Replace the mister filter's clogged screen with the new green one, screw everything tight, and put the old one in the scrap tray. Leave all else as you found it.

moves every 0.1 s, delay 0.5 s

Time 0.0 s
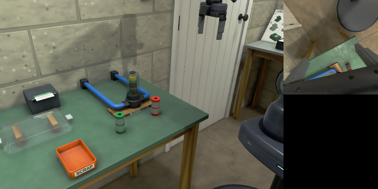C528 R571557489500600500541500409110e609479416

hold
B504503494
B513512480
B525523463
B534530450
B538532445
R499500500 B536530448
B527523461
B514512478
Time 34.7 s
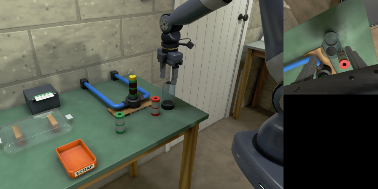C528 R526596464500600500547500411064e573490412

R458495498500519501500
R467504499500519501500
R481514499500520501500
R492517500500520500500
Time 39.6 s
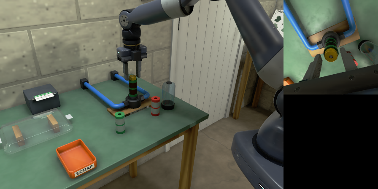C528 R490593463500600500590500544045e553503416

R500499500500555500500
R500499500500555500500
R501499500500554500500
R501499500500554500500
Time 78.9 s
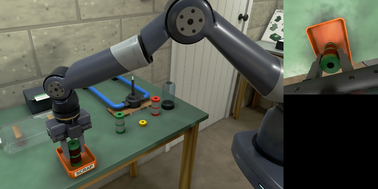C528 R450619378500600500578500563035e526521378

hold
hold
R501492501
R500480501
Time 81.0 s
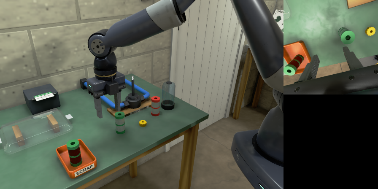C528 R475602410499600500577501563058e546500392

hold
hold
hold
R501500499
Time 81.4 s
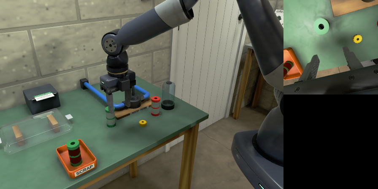C528 R481603418500600500577501563058e549498396

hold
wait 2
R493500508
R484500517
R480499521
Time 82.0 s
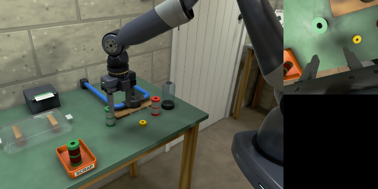C528 R482603418500600500577500563058e549498396

R481498520
R485499517
R489499512
R494499506
hold
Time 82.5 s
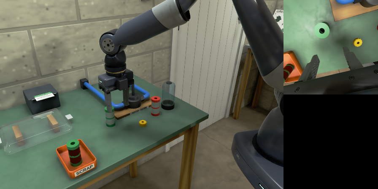C528 R478604422500600500578500563058e546501398

hold
hold
R500510500
R500522501
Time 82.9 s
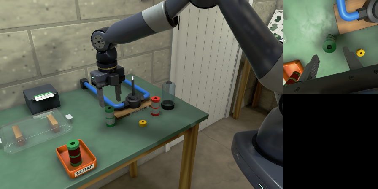C528 R471603429500600500577500563058e541506402

R499529502
R499528502
R499522501
R501515500
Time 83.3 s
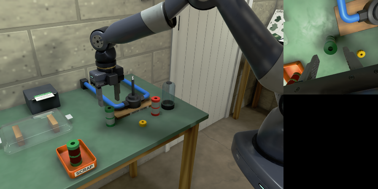C528 R470604429500600500577500563058e541507402

R502509500
R502505500
R501502500
hold
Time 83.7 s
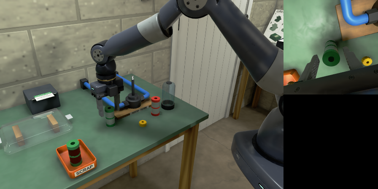C528 R470616430500600500577500563058e537512404

hold
hold
R501499500500500500460
R501499500500500500460
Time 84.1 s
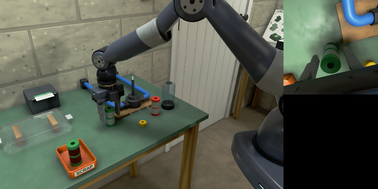C528 R470620430500600500577500563058e535514404

R500499500500500500460
R500499500500500500460
R501499499500500500462
hold
R501491500
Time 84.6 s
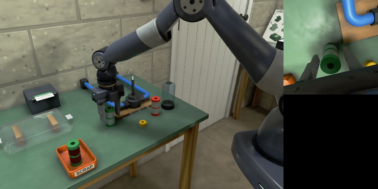C528 R470620430500600500577500563052e535514404

R501477501
R503462503
R507452506
R511448512
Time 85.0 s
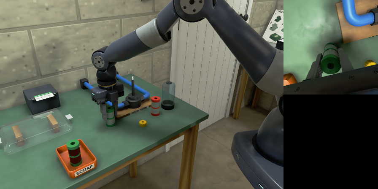C528 R470620430500600500577500563035e535514404

R514450517
R518455524
R522460532
R526468538
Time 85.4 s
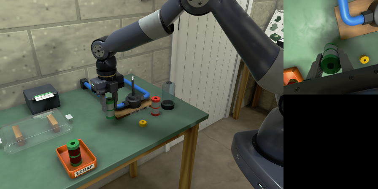C528 R470608431500600500577500563035e538510403

R528475541
R526484538
R521489532
R515494524
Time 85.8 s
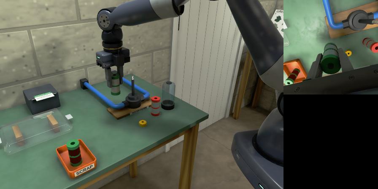C528 R477587440500600500577500563035e548502404

R510496516
R506498509
hold
hold
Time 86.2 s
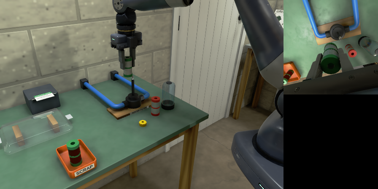C528 R487578457500600500578500563035e555499410

hold
hold
R500508499
R500517499
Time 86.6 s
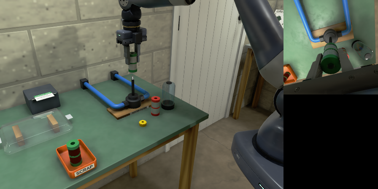C528 R491577463500600500577500563035e556499413

R500519499
R501517499
R501516499
R500519499
R500527499
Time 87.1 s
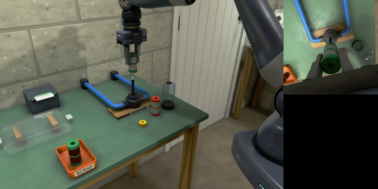C528 R491578463500600500577500563035e556499413

R501534499
R501533499
R500527499
R500520499
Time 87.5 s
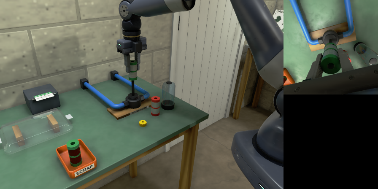C528 R491586463500600500577500563035e555501414

R500511499
R500504499
hold
hold
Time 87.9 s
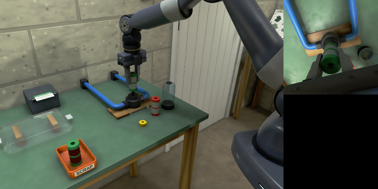C528 R490599463500600500577500563035e552505417

R500503499500500500519
hold
hold
R501499500
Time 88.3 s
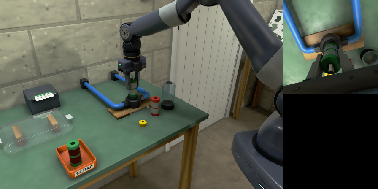C528 R490605463500600500577500563035e550506418

hold
hold
R501491500500499500500
R501478501500498500500
R500466501500497500500
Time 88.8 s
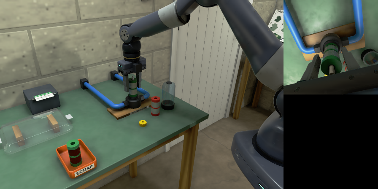C528 R490606463500600500577500563054e550507418

R501458501500496500500
R503463495500496500495
R505478486500496500500
R508495475500496500500
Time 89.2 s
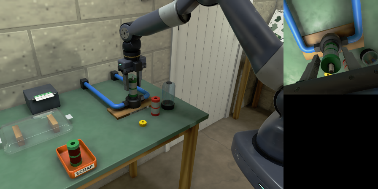C528 R490603463500600500577500564054e550506418

R511509465500496500500
R513519458500497500500
R514524455500497500500
R513529458500496500500
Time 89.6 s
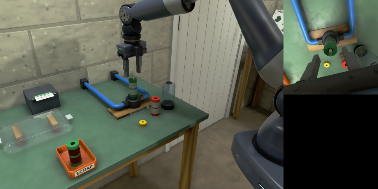C528 R491588462500600500573500568049e554501415

R511536463500496500500
R509541471499496500500
R506542481499496500500
R503535490500496500500
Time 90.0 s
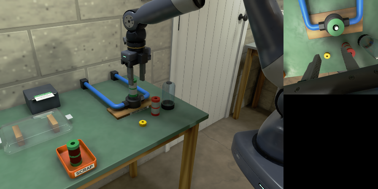C528 R496593446500600500569500572049e558495407

R502525494500496500500
R502514497
hold
R501501500
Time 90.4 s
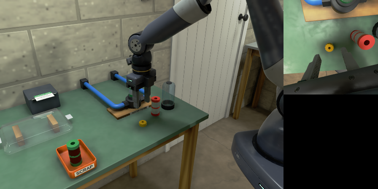C528 R501610432500600500565500576049e557494402

hold
hold
R501508499
R501517498
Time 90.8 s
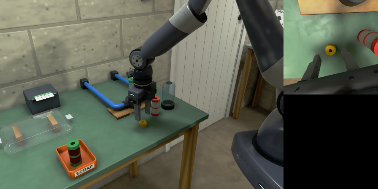C528 R501619430500600500562500579049e552498404

R501518498
R501513499
R501508499
R500505499
hold
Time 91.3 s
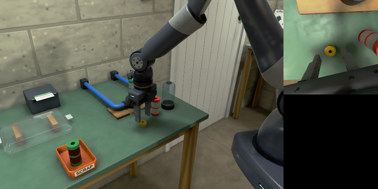C528 R501622429500600500562500579049e551499404

R501501500
hold
hold
R500499500500499500460
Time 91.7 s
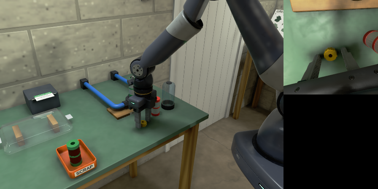C528 R501627429500600500562500579049e548502406

R500499500500499500460
R501499500500500500460
R501500499500500500463
hold
hold
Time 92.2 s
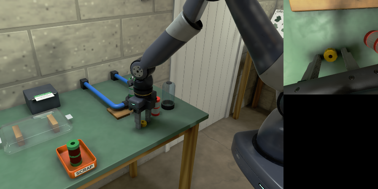C528 R502628429500600500562500579049e548502406

R500497500500501500500
R500486500500502500500
R500471502500503500500
R499458506500503500500
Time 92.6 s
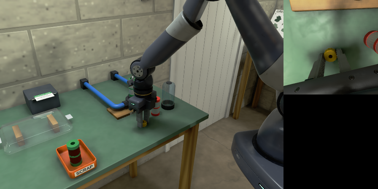C528 R502628429500600500561500579029e548502406

R498451510500503500500
R497450516500503500500
R495452522500504500500
R492458529500504500500
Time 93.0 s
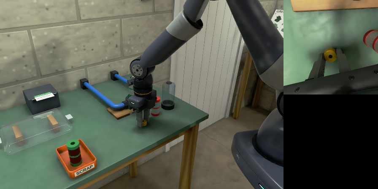C528 R501625429500600500562500578028e549501405

R489463535500503500500
R487470541500503500500
R487478543500504500500
R490486537500504500500
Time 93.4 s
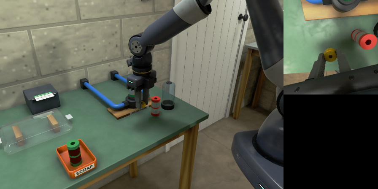C528 R500606433500600500566500575028e558493402

R493492528501503500500
R495495519501503500500
R497497512500503500500
R499499506500502500500
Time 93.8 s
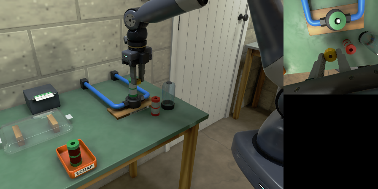C528 R495589448500600500570500572028e559494406

hold
hold
R501499499
hold
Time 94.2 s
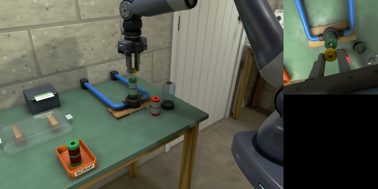C528 R491585461500600500573500568028e556499413

hold
R500506499
R500512499
R500513500
R500509500
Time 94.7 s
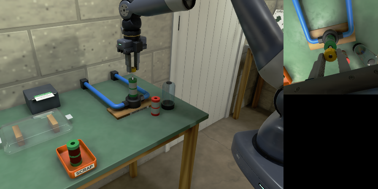C528 R491585463500600500574500567028e555500414

R501507499
R501507499
R501508500
R500507500
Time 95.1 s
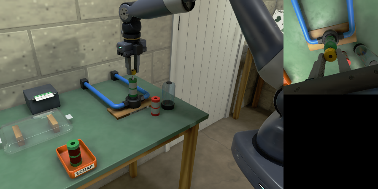C528 R491588462500600500574500567028e554501414

hold
R500502499
hold
hold
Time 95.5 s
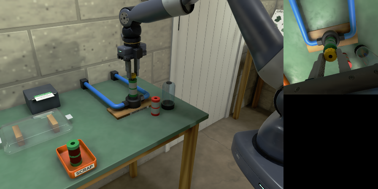C528 R491592462500600500574500567028e554502415

R501502499500513500500
R501502500500527500500
R501502500500540500500
R501502500500548500500
R501503500500551500500
R501503500500552500500
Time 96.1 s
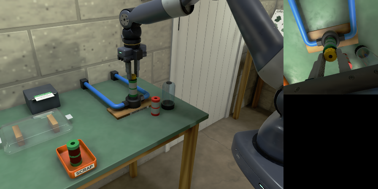C528 R491593463500600500574500567028e553502415

R501503500500552500500
R502503500500552500500
R502503500500553500500
R502503500500553500500
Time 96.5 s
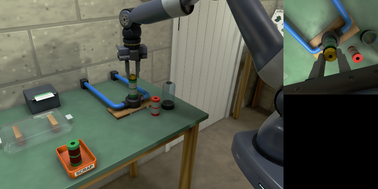C528 R491593462500600500598500519028e553502415

R503503500500553500500
R503503499500552500500
R503503499500552499500
R503503498500552499500
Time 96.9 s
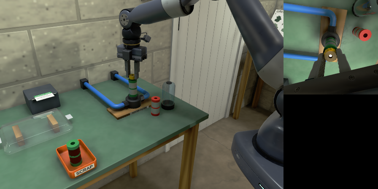C528 R490593462500600500583500445028e553503415

R504503498500553500500
R504503498499553499500
R503503498499553499500
R503503497499553499500
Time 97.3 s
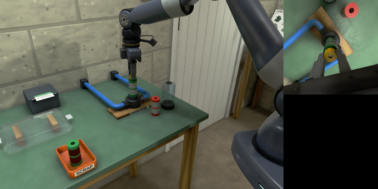C528 R490593463499600500520500402028e553502415

R503503497499552500500
R503503497499552500500
R503503497499552500500
R502503497499552500500
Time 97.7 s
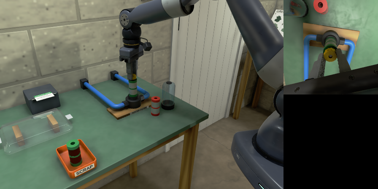C528 R490593463499600501446500416028e553502415

R502503497499552500500
R502503497499553500500
R501503497499553501500
R501503497499552501500
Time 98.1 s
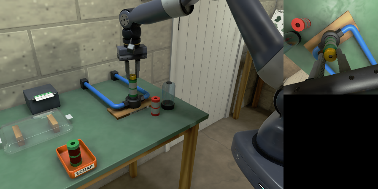C528 R490593463500600501402500478028e553502415

R501502497499553501500
R501502497500553500500
R500502498500552500500
R500502498500550500500
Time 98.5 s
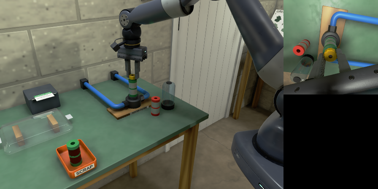C528 R491593463500600501415500553028e553503415

R500502498500542500500
R500502498500533500500
R500502499500518500500
R500502499500507500500
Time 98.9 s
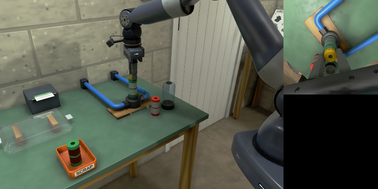C528 R491593463500600500477500597028e553502415

hold
hold
R500502499500497500517
R500502499500491500500
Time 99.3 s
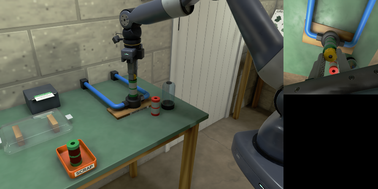C528 R491593463500600500539500592028e553502415

R499502499500475500500
R500499500500458501500
R500497501500450501500
R501497501500448500500
